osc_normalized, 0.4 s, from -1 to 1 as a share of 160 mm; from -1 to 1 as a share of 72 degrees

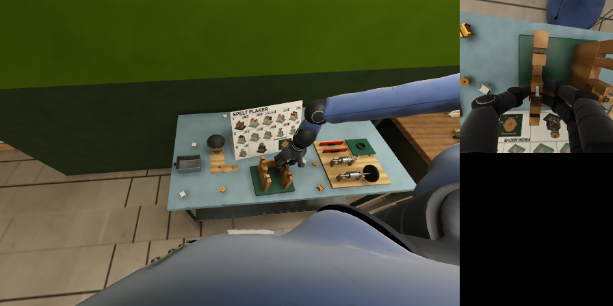R 490 -391 117, 7 1 -100, 7 100 1, 20, tips 0 -23 176, 15 20 177, -15 20 178. Base. Camera 124 -23 896, 53 -11 -84, -20 -98 0

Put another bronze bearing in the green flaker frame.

[0.005, -0.001, 0.014, 0.000, 0.000, 0.000, 0.69, 0.000, -0.076, 0.022, 0.000, 0.058, 0.013, 0.000, 0.066, 0.018, 0.000, 0.000, 0.000]
